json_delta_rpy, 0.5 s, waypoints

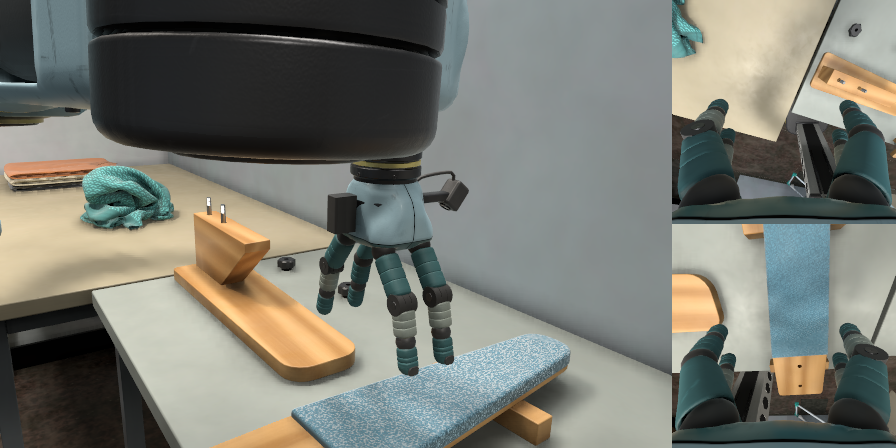R 314 -373 905, 0 1 -100, -36 -93 -1, 112, tips 19 -67 130, 19 66 131, -19 66 131, -19 -66 131. L 502 242 1097, 0 0 -100, 0 -100 0, 112, tips 19 66 131, 19 -66 131, -19 -66 131, -19 66 131. Base. Camera -70 -618 1115, 77 59 -25, 61 -79 1

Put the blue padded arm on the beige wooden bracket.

{"right": {"position": {"x": -12.3, "y": -23.5, "z": -29.9}, "rotation": {"roll": -0.1, "pitch": -0.2, "yaw": 4.5}, "thumb": {"thumb_x": 0.0, "thumb_y": 0.1, "thumb_z": 0.0}, "index": {"index_x": 0.0, "index_y": -0.8, "index_z": 0.1}, "middle": {"middle_x": 0.0, "middle_y": -0.6, "middle_z": 0.1}, "ring": {"ring_x": 0.0, "ring_y": 0.4, "ring_z": 0.1}}, "left": {"position": {"x": 0.1, "y": 0.0, "z": 0.0}, "rotation": {"roll": 0.0, "pitch": -0.1, "yaw": 0.0}}}
